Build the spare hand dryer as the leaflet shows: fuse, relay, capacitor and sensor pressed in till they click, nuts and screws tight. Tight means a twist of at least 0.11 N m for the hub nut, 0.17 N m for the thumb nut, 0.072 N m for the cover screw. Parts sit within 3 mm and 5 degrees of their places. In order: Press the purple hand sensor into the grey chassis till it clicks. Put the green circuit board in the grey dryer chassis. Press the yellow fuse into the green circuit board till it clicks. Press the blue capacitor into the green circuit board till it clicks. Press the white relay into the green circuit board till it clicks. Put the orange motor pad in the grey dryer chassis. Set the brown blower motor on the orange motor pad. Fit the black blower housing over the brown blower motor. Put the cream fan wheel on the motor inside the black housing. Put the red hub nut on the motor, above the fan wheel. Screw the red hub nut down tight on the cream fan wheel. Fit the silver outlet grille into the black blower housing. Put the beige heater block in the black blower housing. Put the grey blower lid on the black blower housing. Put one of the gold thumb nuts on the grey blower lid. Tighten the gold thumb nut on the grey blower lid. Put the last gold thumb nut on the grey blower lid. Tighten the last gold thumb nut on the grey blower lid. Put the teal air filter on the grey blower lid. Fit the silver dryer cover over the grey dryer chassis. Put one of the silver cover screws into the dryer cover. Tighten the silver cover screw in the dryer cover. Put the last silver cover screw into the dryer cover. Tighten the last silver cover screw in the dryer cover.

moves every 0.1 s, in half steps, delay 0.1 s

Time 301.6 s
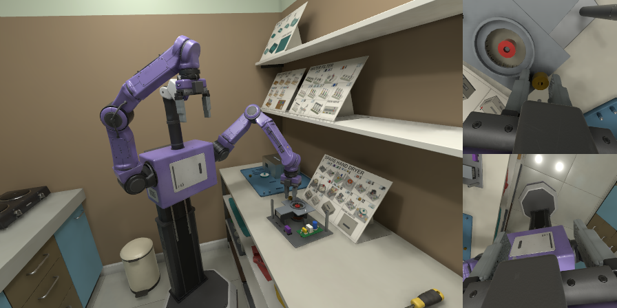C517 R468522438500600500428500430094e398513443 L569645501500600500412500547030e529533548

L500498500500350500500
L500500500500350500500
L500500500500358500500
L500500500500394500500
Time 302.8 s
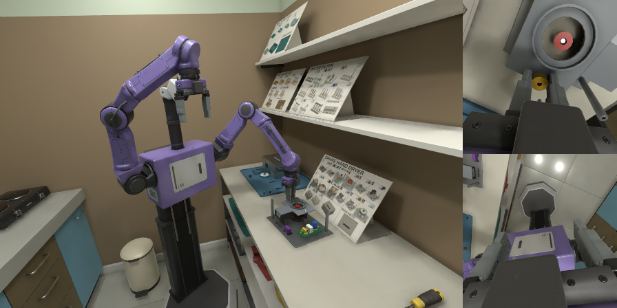C517 R468522438501600500428500430094e398513443 L569645501500600500422500437022e522528533

L500500500500500500494
hold
L500500500500508500494
L500500500500544500500
L500500500500588500500
L500500500500626500500
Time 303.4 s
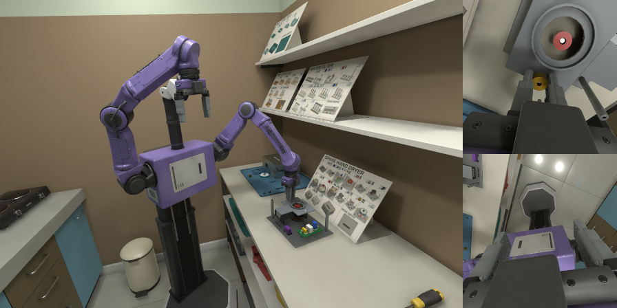C517 R468522438501600500428500430094e398513443 L569645501500600500417500444021e523528535

L500500500500644500500
L500500500500650500500
L501500502500644500500
L501500502500608500500e526528560
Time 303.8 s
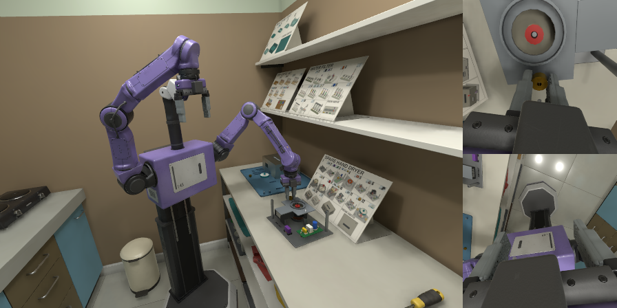C517 R468522438501600500428500430094e398513443 L569645501500600501401500515022e528532545

hold
L502500499500530500504
hold
hold
